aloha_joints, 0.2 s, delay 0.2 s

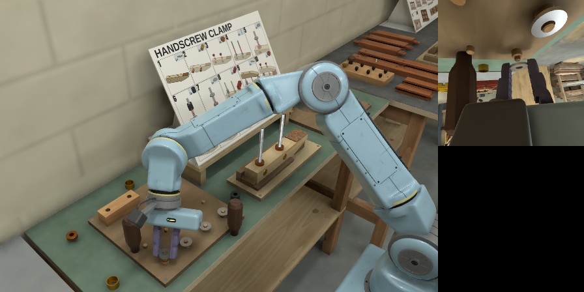R joints -5 39 50 90 -17 64 88, 450 396 45, -25 43 -87, -87 -50 1, 23. Torso joints 300. Base. Camera 15 722 665, 54 -62 -57, -76 -65 0
[-0.079, 0.683, 0.873, 1.563, -0.305, 1.117, 1.536, 0.32, 0.300, 0.000, 0.000, 0.000]

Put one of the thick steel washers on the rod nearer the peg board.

[0.118, 0.556, 0.943, 1.639, -0.261, 1.231, 1.396, 0.00, 0.300, 0.000, 0.000, 0.000]
